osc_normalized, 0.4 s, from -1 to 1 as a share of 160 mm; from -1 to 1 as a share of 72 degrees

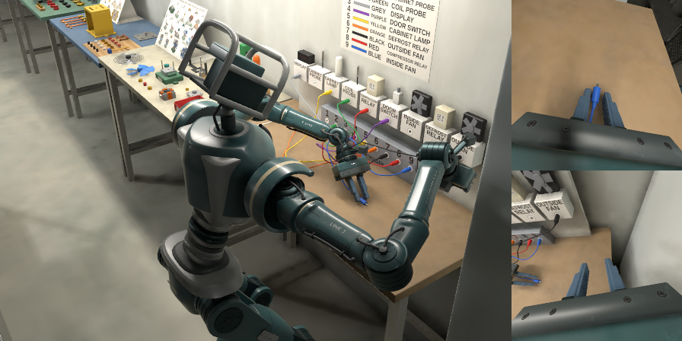R 476 -382 245, 69 14 -71, 21 -98 0, 30. L 466 -44 20, -9 -70 -71, -99 13 0, 22. Base. Camera -545 -1106 1021, 43 73 -53, 85 -53 -4

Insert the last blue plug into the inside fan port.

[0.000, 0.000, 0.000, 0.000, 0.000, 0.000, 0.45, -0.010, -0.040, -0.066, 0.000, 0.000, 0.000, 0.41, 0.000, 0.000, 0.000]
